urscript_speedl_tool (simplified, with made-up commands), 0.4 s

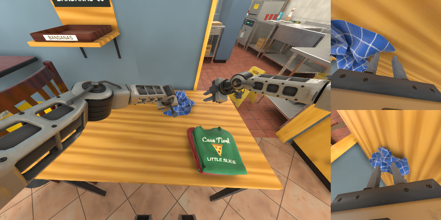R 231 389 494, -33 79 51, -8 52 -85, 28. L 7 482 494, -1 89 45, -97 9 -21, 34. Base. Head 0 45. Camera 528, 0 71 71, 100 0 0

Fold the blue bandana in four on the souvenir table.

right: speedl(in_tool([0.000, 0.000, 0.000, 0.00, 0.00, 0.00]), a=5)
right: rq_move(190)
left: speedl(in_tool([0.013, 0.002, 0.024, -0.03, -0.04, 0.22]), a=5)
left: rq_move(177)
set_base([0.000, 0.000, 0.000])
set_head([0.00, 0.00])
